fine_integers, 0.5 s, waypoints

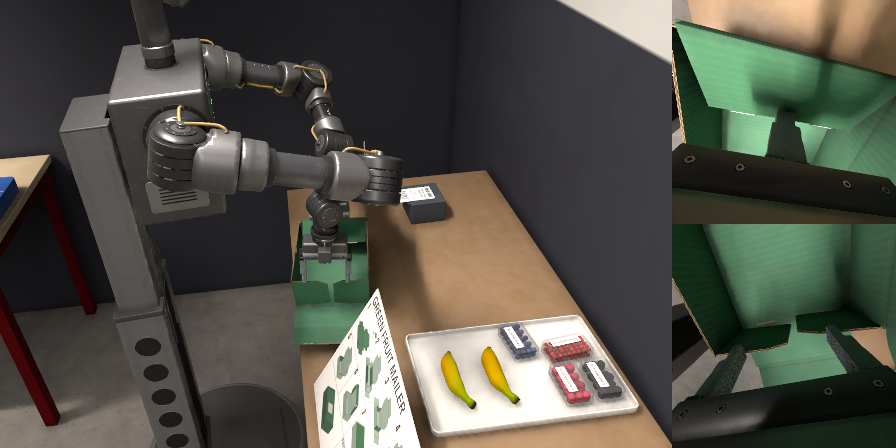R 345 -53 875, -4 1 -100, 97 -22 -4, 99. L 403 148 858, 5 -1 -100, 97 -24 5, 0. Base. Camera 166 -1257 1835, 15 82 -55, 98 -21 -5
34452,-5275,87454,-24263,-19389,382,9949,40332,14767,85801,24386,19174,478,0,0,0,0

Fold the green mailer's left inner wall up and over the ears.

34664,-5352,86832,-24292,-19343,482,10020,41067,17682,82245,23538,18513,1649,0,2,0,-1
